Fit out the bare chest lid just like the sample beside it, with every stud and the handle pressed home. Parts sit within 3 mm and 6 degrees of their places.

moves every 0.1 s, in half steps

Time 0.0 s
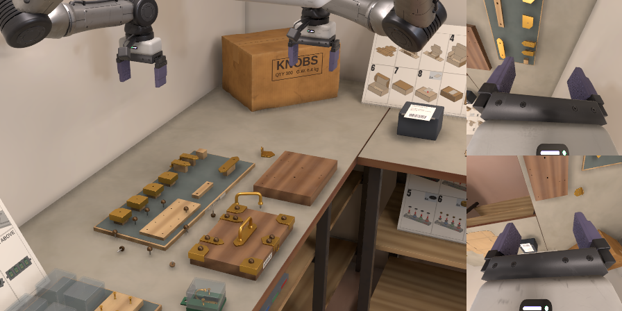C526 R550637660500600500410500544094e591590590 L442644655500600500410500544094e390587593

hold
R502500494500498500500 L505500497500502500500
R505500483500494500500 L515498491500506500500
R511502459500486500500 L534496482500512500500
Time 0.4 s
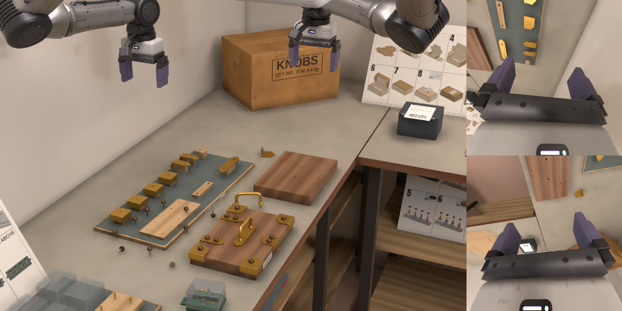C526 R550637657500600500409500541094e592590589 L444644654500600500411500546094e390587593

R517504436500476500500 L551494472500518500500
R520504414500470500500 L568494462500524500500
R522504400500464500500 L582496453500530500500
R524506391498462499500 L592496450500534500500
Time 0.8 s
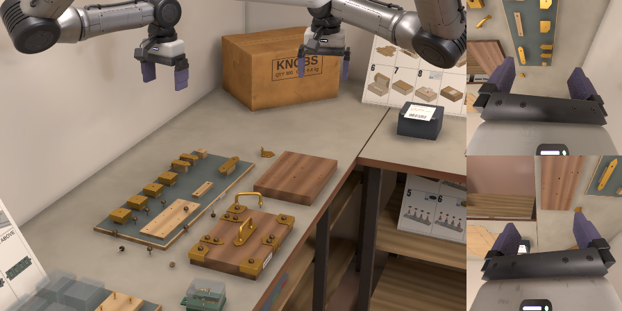C526 R555637639500600501402500519094e604595577 L460643646499600500422499563094e394590595

R527506389498462499500 L597496447500534500500
R526506391498460499500 L594494448500534500500
R528504392498460499500e568490429 L594494448498534499500
R528504392499462502500 L592494448498534499500
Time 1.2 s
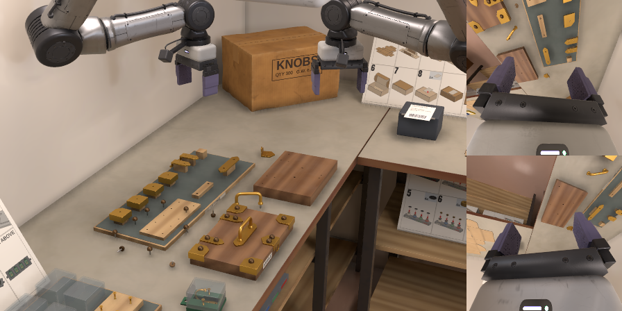C526 R560638615500600500401500490094e618595561 L480642634499600500440500580094e405599599

R526506391499462502500 L592496448500534500500
R523508396498462499500 L590496449500534500500
R520504408498466499500 L589494451500534500500
R516502432500476500500 L584492456500532500500
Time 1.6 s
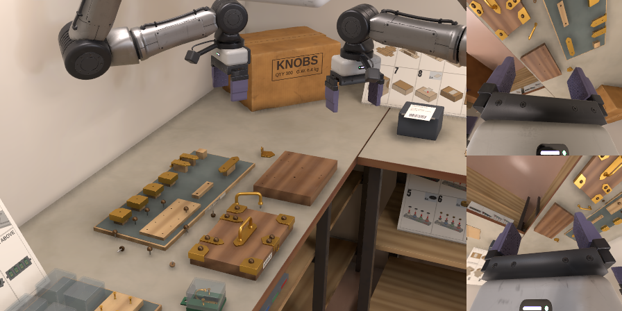C526 R565639595500600500406500465094e629592546 L499641623499600501462499593094e419607602

R512500455500484500500 L574494462498528499500
R504500478 L553496472498520499500
L535498484501512498500
L517498490500506500500
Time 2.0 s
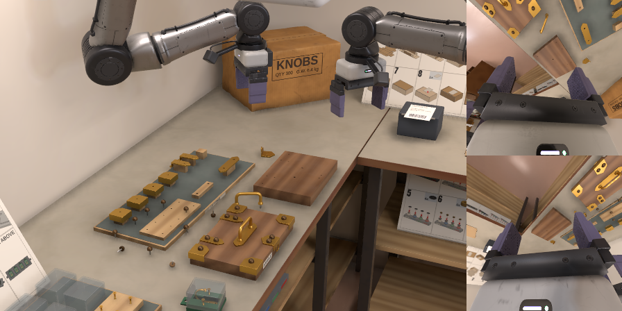C526 R566639590500600500408500460094e632590542 L509640618500600500475499597094e430611603

R500500500498498499500
L502500501
R500500500500500500500
hold
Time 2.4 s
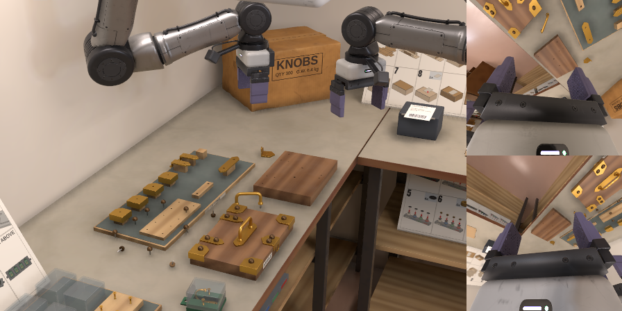C526 R566639590500600500408500460094e632590542 L510640618499600500475500597094e432611604

Re494508492
Re481524477
Re470536463
Re463538459
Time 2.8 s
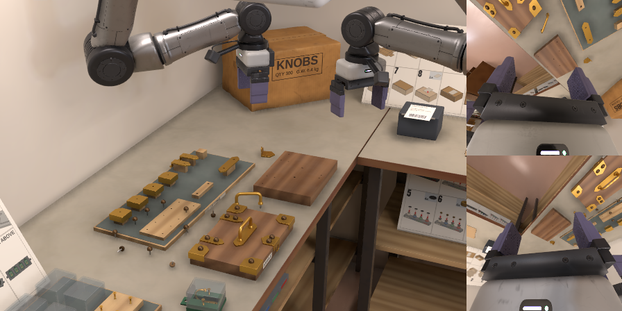C526 R566639590500600500408500460094e628594537 L510640618499600500475500597094e431611604

Re461538461
R499502502e458538462
Re454536463
R500500500e464526472
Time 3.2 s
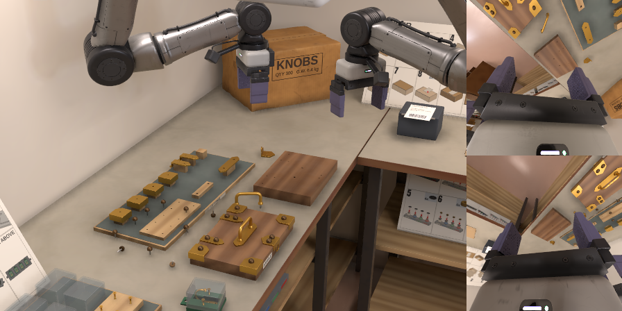C526 R566640590500600500408500460094e619602529 L510640618499600500475500597094e431611604

Re483512485
hold
hold
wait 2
B500500497
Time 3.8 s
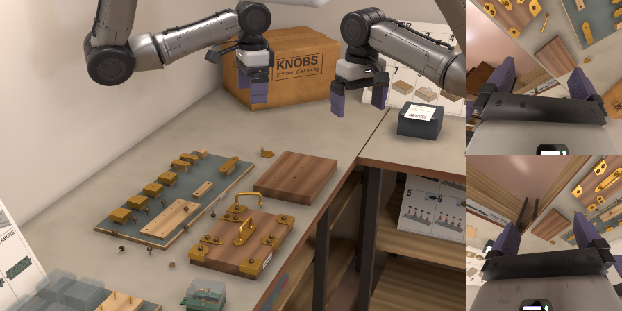C526 R566639590500600500408500460094e617604528 L510640618499600500475500597094e431611604

B501500493
B501500488
R500500500 B501500483
B502500478
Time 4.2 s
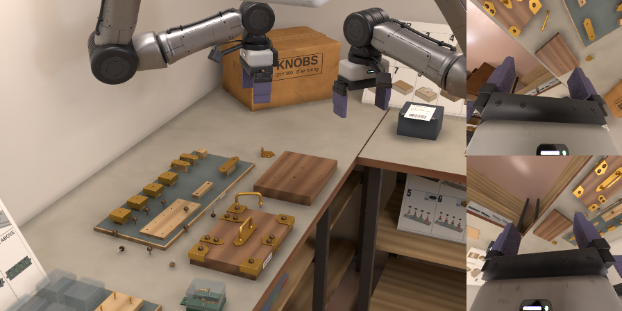C526 R568639589500600500407500463094e617604524 L513640618499600500478500598094e434611606

B502500474
B503500469
B503500464
B504501460
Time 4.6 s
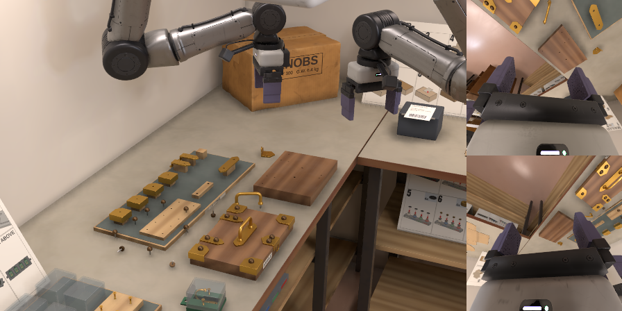C526 R572639584500600500404500471094e615604516 L520640618499600500487500599094e440611614

B505501456
B505501452
B506501447
B507501444
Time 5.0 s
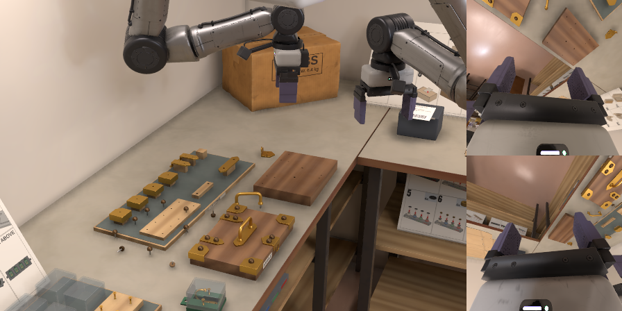C526 R578639577500600500401500485094e611604503 L531640618499600500501500600094e452611625

B507502440
B508503436
B509503433
B509504430
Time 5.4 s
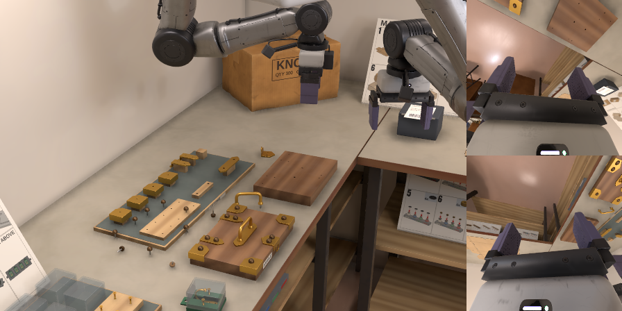C526 R584640567500600500400500504094e603604488 L546640616499600500520500598094e469611638

B509505428
B510506424
B511507422
B511508419
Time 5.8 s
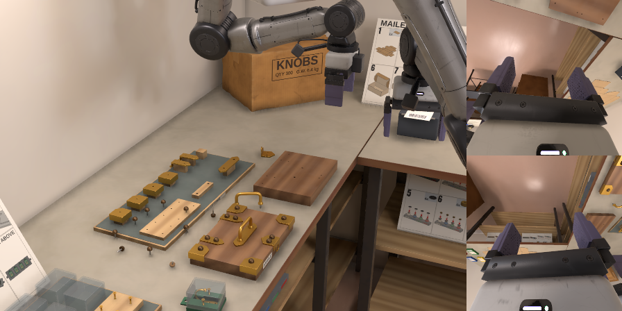C526 R588639555500600500403500526094e589604474 L562640611500600501541500591094e491611649

B511509418
B511510416
B511512415
B510513413
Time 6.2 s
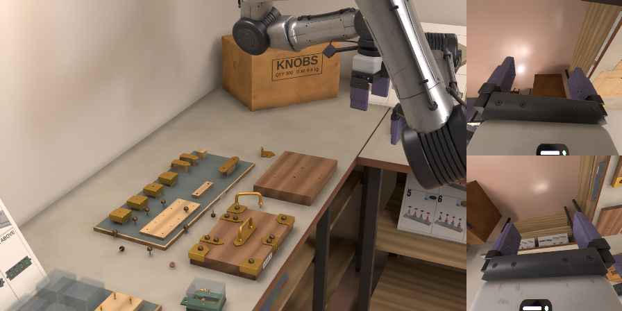C526 R589639542500600500413500549094e569604463 L577640603500600501563500578094e518611658

B510513412
B509514412
B508515412
B507515412
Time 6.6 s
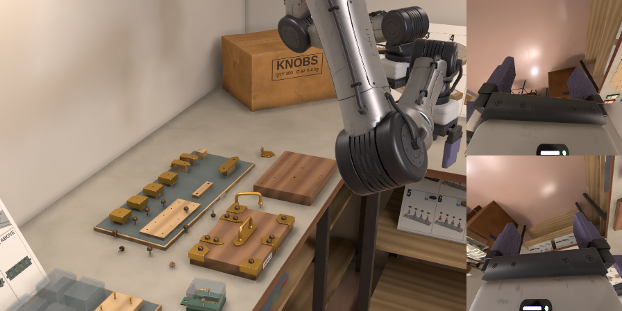C526 R584639530500600500429500570094e545604459 L589640593500600501581500559094e547611660

B506515412
B505515412
B504516412
B502515413
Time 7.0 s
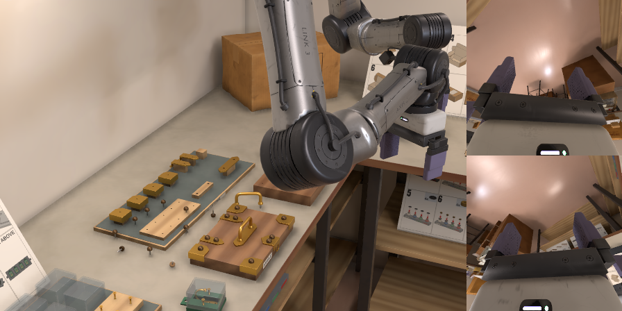C526 R576639521500600500449500586094e520604462 L597640580500600501593500536094e573611656

B501515414
B501514417
B500514418
B499513420
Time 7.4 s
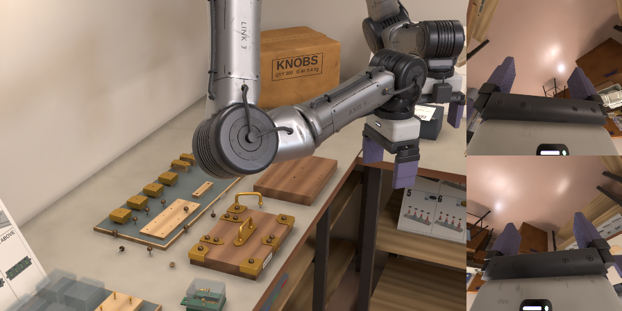C526 R564639514500600500472500596094e495604472 L599640567500600501599500512094e595611646

B498512422
B498510425
B497510427
B497509430
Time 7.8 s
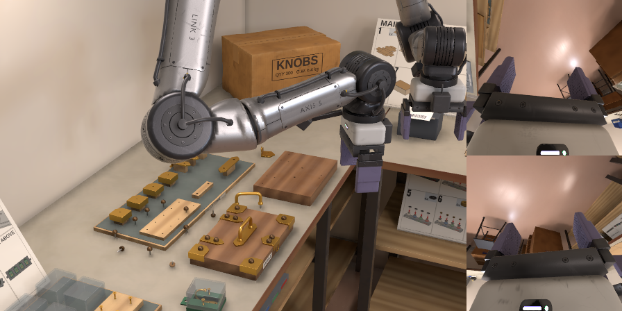C526 R551639511500600500495500600094e474604486 L596640554500600501599500489094e610611633

B497508433
B497507437
B497506440
B497505444
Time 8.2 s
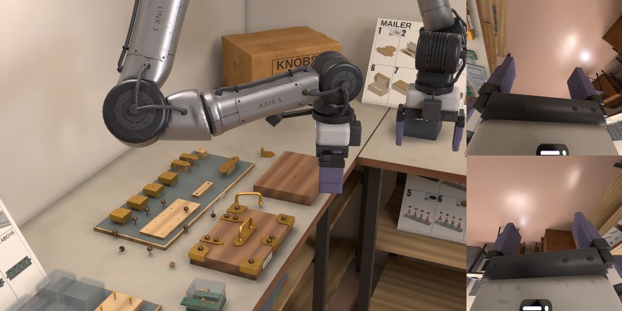C526 R538639511500600500514500599094e458604501 L591640545501600501596500470094e620611619

B497504448
B497504452
B498503456
B498502460
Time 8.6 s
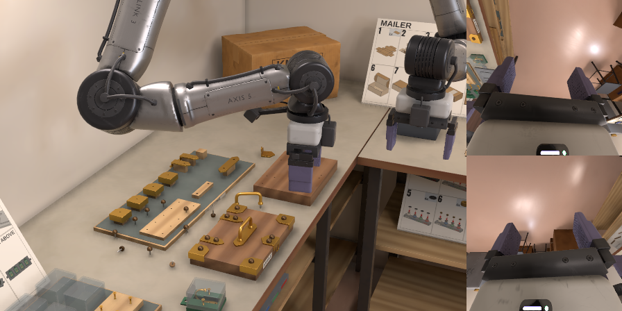C526 R528639513500600500528500596094e447604514 L585640538501600500590500457094e625611607

B498502464
B499502469
B499501474
B499501479
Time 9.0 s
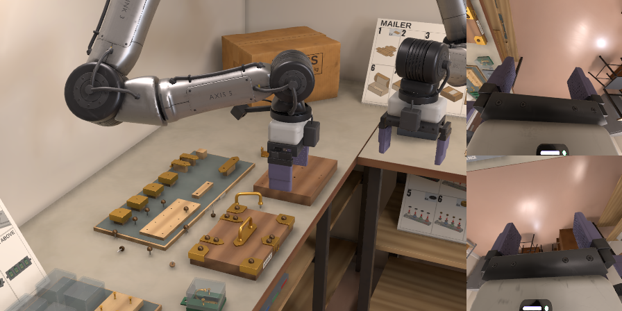C526 R521639514500600500537500593094e441604523 L581640534501600500586500448094e626611599

B499501483
B499501488
B500500493
hold
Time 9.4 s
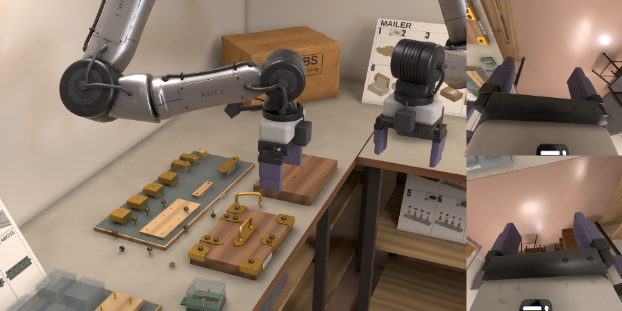C526 R519639515500600500540500591094e439604527 L579640532501600500584500445094e627611596

B500500497
B499501493
B499501487
B499501482
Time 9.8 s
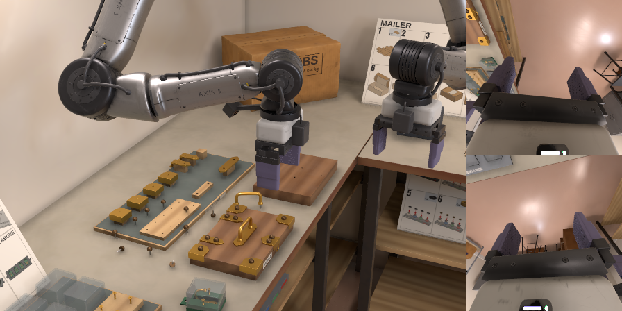C526 R517640515500600500542500591094e437604529 L578640532501600500582500443094e627611594

B499501477
B498502472
B497502468
B497502463
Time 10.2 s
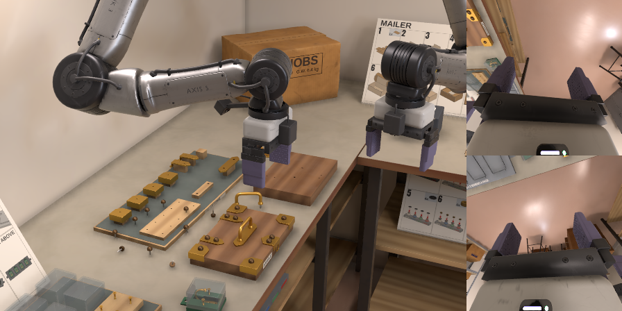C526 R512639517500600500549500587094e433604537 L573640529501600500578500437094e628611587

B497503459
B496503455
B495503450
B494503446
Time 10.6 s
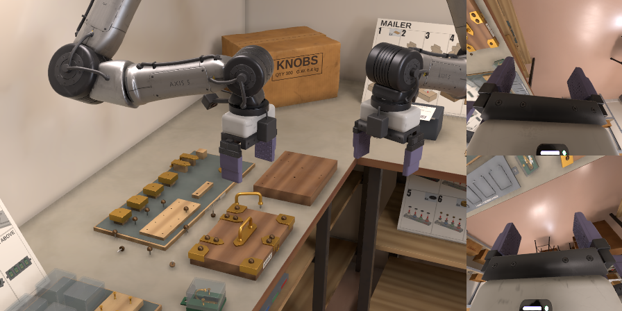C526 R503639522500600500561500580094e428604552 L566640525501600500569500427094e627611576

B493503442
B493504439
B492504435
B491503432
